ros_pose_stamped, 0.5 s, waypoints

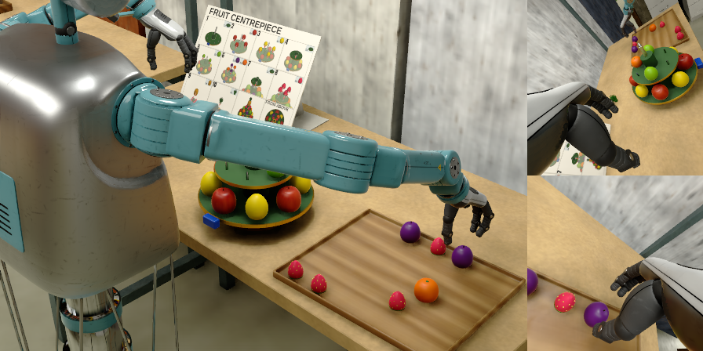R 572 -520 943, 0 1 -100, 96 -28 -1, 58, tips 15 10 125, 21 83 125, 4 83 125. L 459 237 1142, 0 0 -100, -53 85 -1, 70, tips 15 -4 125, 21 -89 125, 4 -90 126. Base. Camera -697 -1176 1897, 62 60 -51, 69 -73 -2
right_pose: {position: {x: 0.5723, y: -0.5200, z: 0.9432}, orientation: {x: -0.801, y: -0.599, z: -0.001, w: 0.005}}
right_gripper: {position: 0.0583}
right_thumb: {thumb_x: 0.0153, thumb_y: 0.0099, thumb_z: 0.1246}
right_index: {index_x: 0.0214, index_y: 0.0832, index_z: 0.1255}
right_middle: {middle_x: 0.0037, middle_y: 0.0832, middle_z: 0.1254}
left_pose: {position: {x: 0.4593, y: 0.2370, z: 1.1422}, orientation: {x: -0.274, y: 0.962, z: -0.002, w: 0.001}}
left_gripper: {position: 0.0705}
left_thumb: {thumb_x: 0.0149, thumb_y: -0.0037, thumb_z: 0.1245}
left_index: {index_x: 0.0211, index_y: -0.0888, index_z: 0.1253}
left_middle: {middle_x: 0.0042, middle_y: -0.0896, middle_z: 0.1257}
base: {forward: 0.0000, left: 0.0000, turn_left: 0.000}

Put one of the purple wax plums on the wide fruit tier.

right_pose: {position: {x: 0.5746, y: -0.5250, z: 0.8910}, orientation: {x: -0.806, y: -0.592, z: 0.000, w: 0.002}}
right_gripper: {position: 0.0593}
right_thumb: {thumb_x: 0.0155, thumb_y: 0.0100, thumb_z: 0.1246}
right_index: {index_x: 0.0214, index_y: 0.0826, index_z: 0.1255}
right_middle: {middle_x: 0.0037, middle_y: 0.0825, middle_z: 0.1254}
left_pose: {position: {x: 0.4593, y: 0.2373, z: 1.1424}, orientation: {x: -0.270, y: 0.963, z: 0.000, w: -0.001}}
left_gripper: {position: 0.0703}
left_thumb: {thumb_x: 0.0150, thumb_y: -0.0040, thumb_z: 0.1245}
left_index: {index_x: 0.0211, index_y: -0.0884, index_z: 0.1253}
left_middle: {middle_x: 0.0043, middle_y: -0.0892, middle_z: 0.1256}
base: {forward: -0.0003, left: 0.0008, turn_left: 0.000}
